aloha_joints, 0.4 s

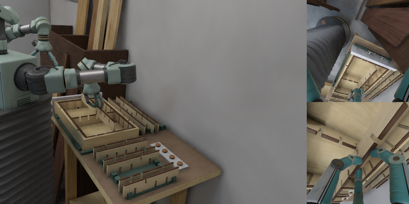R joints 102 51 -103 137 -134 107 -98, 395 -238 117, 20 -12 -97, 85 -48 23, 32, tips 0 2 141, 29 19 147, -29 19 147. L joints 101 39 -74 113 -124 137 53, 423 170 265, 0 0 -100, 89 45 0, 142, tips 0 109 127, 95 -55 129, -95 -55 129. Torso joints 383. Base. Camera -713 -1085 715, 85 38 -37, 44 -89 11
[1.770, 0.675, -1.283, 1.967, -2.166, 2.395, 0.921, 1.00, 0.000, 0.109, 0.127, 0.095, -0.055, 0.129, -0.095, -0.055, 0.129, 1.773, 0.888, -1.791, 2.387, -2.335, 1.867, -1.717, 0.22, 0.000, 0.002, 0.141, 0.029, 0.019, 0.147, -0.029, 0.019, 0.147, 0.383, 0.000, 0.000, 0.000]

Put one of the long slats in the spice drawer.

[1.770, 0.675, -1.283, 1.967, -2.166, 2.395, 0.921, 1.00, 0.000, 0.109, 0.127, 0.096, -0.055, 0.128, -0.096, -0.055, 0.128, 1.751, 0.888, -1.802, 2.390, -2.360, 1.855, -1.702, 0.21, 0.000, 0.019, 0.128, 0.025, 0.004, 0.143, -0.024, 0.004, 0.144, 0.383, 0.000, 0.000, 0.000]
